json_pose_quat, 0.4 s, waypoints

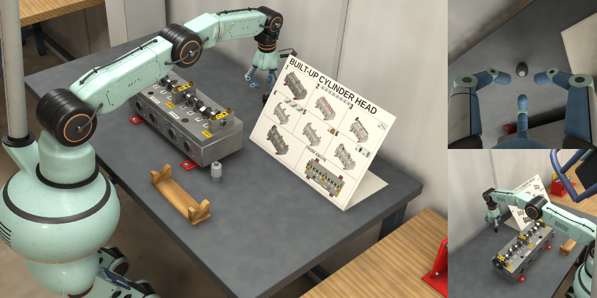R 698 33 906, 5 0 -100, -86 -50 -5, 42, tips 0 -29 133, 25 14 133, -25 15 133. Base. Camera -476 -1208 1988, 49 61 -62, 79 -62 1
{"arm": {"position": [0.698, 0.033, 0.906], "rotation": [0.013, -0.867, 0.497, -0.023], "gripper": 0.042, "thumb": [0.000, -0.029, 0.133], "index": [0.025, 0.014, 0.133], "middle": [-0.025, 0.015, 0.133]}, "base": [0.000, 0.000, 0.000]}

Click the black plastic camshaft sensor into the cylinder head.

{"arm": {"position": [0.702, 0.033, 0.850], "rotation": [0.016, -0.867, 0.498, -0.027], "index": [0.026, 0.014, 0.133], "middle": [-0.025, 0.015, 0.132]}}
